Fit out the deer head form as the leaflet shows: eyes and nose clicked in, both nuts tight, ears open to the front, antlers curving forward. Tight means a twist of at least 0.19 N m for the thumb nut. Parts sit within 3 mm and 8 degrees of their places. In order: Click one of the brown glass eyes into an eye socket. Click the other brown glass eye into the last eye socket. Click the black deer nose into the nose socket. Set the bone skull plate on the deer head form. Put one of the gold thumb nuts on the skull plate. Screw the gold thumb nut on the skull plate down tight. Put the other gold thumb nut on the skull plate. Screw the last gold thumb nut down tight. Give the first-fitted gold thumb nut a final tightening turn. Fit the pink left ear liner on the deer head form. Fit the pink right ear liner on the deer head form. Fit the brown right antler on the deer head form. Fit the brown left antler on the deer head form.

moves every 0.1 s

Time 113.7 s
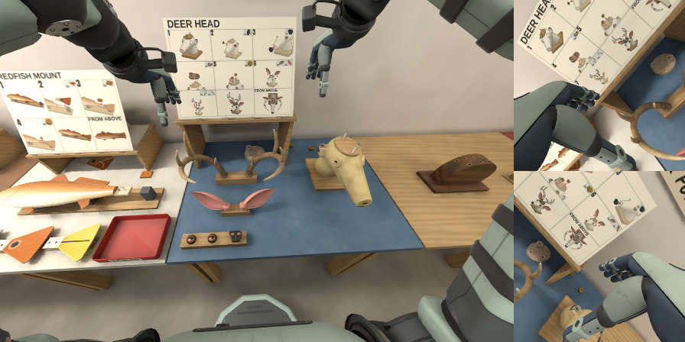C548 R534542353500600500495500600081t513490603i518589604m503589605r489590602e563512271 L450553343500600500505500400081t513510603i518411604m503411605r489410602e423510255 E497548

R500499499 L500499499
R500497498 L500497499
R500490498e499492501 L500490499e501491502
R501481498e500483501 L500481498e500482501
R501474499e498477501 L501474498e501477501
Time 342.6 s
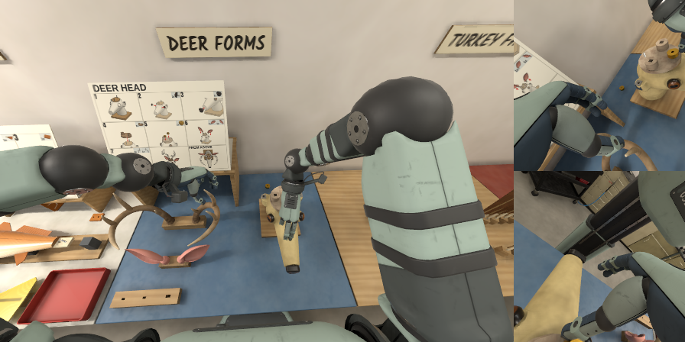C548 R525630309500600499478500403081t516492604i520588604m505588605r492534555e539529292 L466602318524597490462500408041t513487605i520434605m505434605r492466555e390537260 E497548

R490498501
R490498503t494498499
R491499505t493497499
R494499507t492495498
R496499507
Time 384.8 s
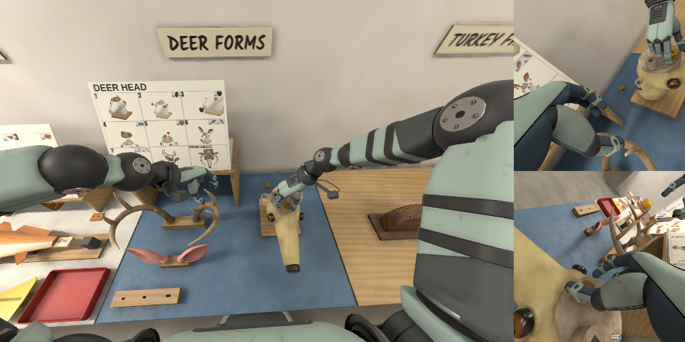C548 R525630327500600500402500482015t539525603i521569605m505536563r492534555e568530292 L466601318524597490462500408041t513487605i520434605m505434605r492466555e390537260 E497548

Rt492500502
Rt495500501i498499500
Rt493500501
Rt490501501
R500499499t489501501
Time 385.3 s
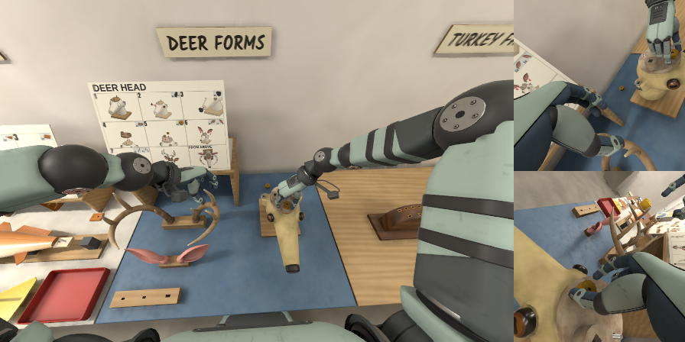C548 R525630327500600499402500482016t530524605i519568605m505536563r492534555e568530292 L466601318524597491462500408041t513487605i520434605m505434605r492466555e390537260 E497548

Rt489502501
Rt494503500
R499500499t500503500
R499500498t506503499
R499499497t511503498
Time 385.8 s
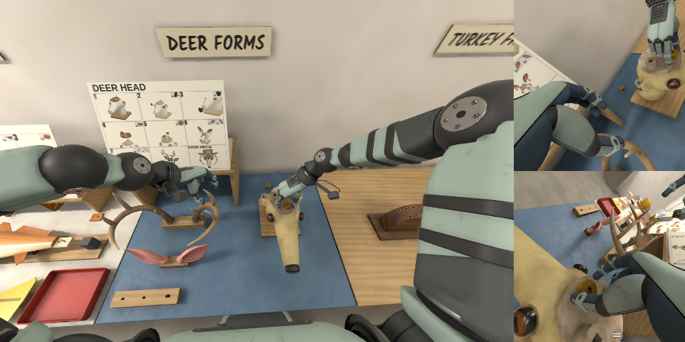C548 R525630327500600500402500482017t528522605i519568605m505536563r492534555e568530292 L466601318524597490462500408041t513487605i520434605m505434605r492466555e390537260 E497548

R499499496t514503497
Rt513502497
R500499497t502501499
Rt494500501i499500501
R501500498t492500502
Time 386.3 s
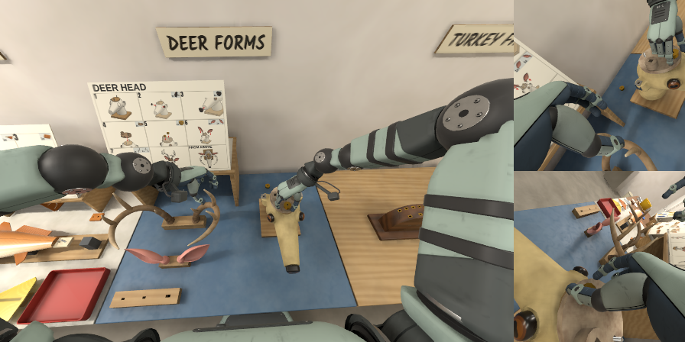C548 R525630326500600500402500482015t536525603i518568605m505536563r492534555e568529291 L466601318524597490462500408041t513487605i520434605m505434605r492466555e390537260 E497548

Rt494500501
hold
Rt490496501
Rt482482501
Rt480472500
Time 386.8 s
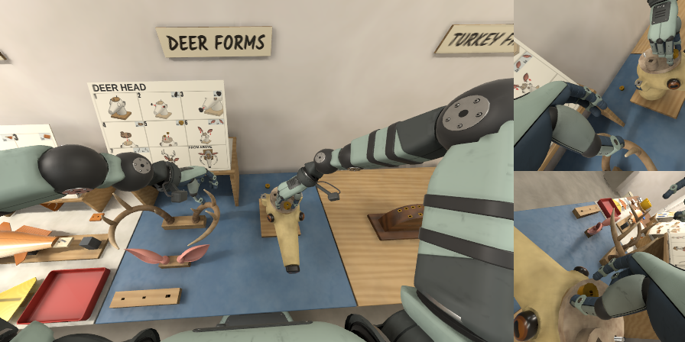C548 R525630326500600500402500482024t521515606i518568606m505536563r492534555e568529292 L466601318524597490462500408041t513487605i520434605m505434605r492466555e390537260 E497548

Rt479472498
Rt493481498
Rt500488498
Rt505495499
hold
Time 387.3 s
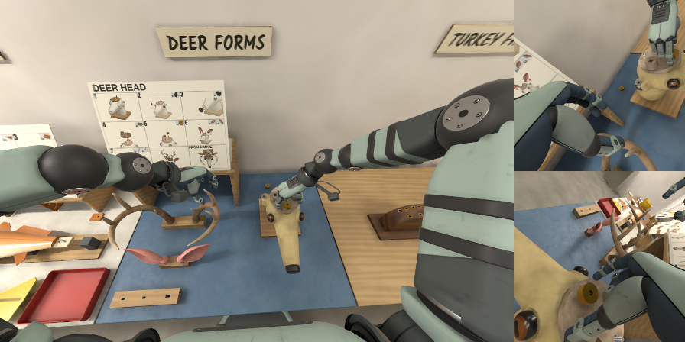C548 R525630326500600500402500482050t512489603i518568606m505536563r492534555e568529291 L466601318524597490462500408041t513487605i520434605m505434605r492466555e390537260 E497548

hold
hold
Ri500489500
Ri501490500
Ri501486497
Ri500486496
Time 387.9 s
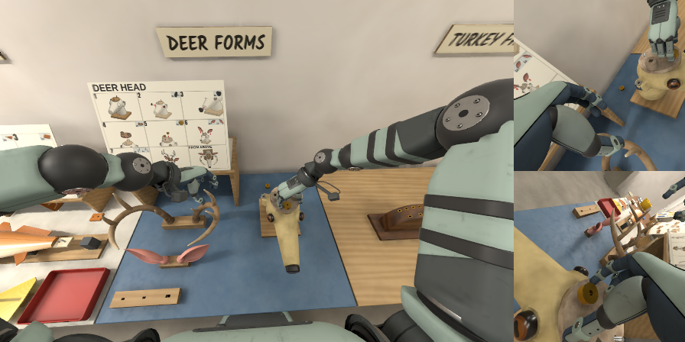C548 R525630326500600500402500482044t513489603i519555604m505536563r492534555e568529291 L466601318524597490462500408041t513487605i520434605m505434605r492466555e390537260 E497548

Ri499486496
Ri499487495
Ri499487494
Ri499488495
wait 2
R504499501
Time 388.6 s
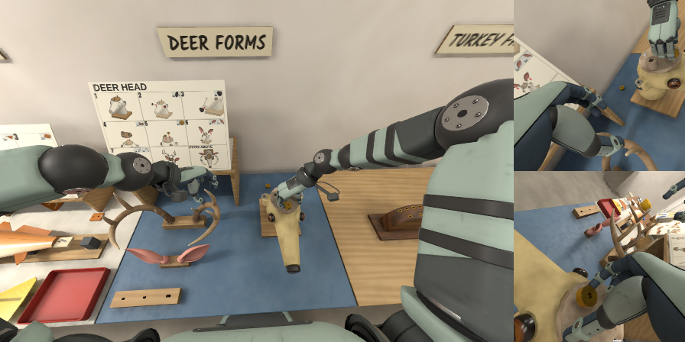C548 R525630326500600500402500482041t513489603i518549603m505536563r492534555e568530292 L466601318524597490462500408041t513487605i520434605m505434605r492466555e391537260 E497548

R504499503
R505499504
R505499504
hold
hold
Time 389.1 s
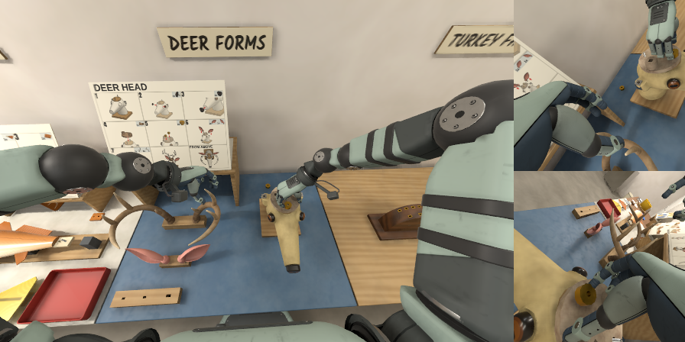C548 R525630327500600499402500482041t513489603i518550603m505536563r492534555e568530293 L466601318524597491462500408041t513487605i520434605m505434605r492466555e391537260 E497548

R505500504
R506500505
R506499505
R506500505
R506500505
